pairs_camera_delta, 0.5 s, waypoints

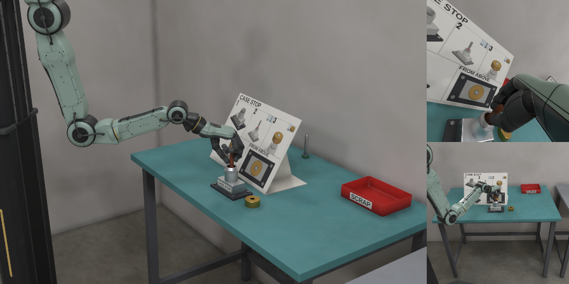R 64 56 2037, 31 89 35, 95 -30 -8, 10, tips 19 39 149, 31 66 150, 8 71 150, -13 48 79. Base. Camera 907, -1 -94 -35

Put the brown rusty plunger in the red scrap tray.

position x=+1 y=+0 z=+0 grip=-10 thumb thumb_x=+2 thumb_y=+18 thumb_z=-5 index index_x=-2 index_y=-8 index_z=-3 middle middle_x=-1 middle_y=-6 middle_z=-2 ring ring_x=+0 ring_y=+0 ring_z=-4 | base forward=+0 left=+0 turn_left=+0.0
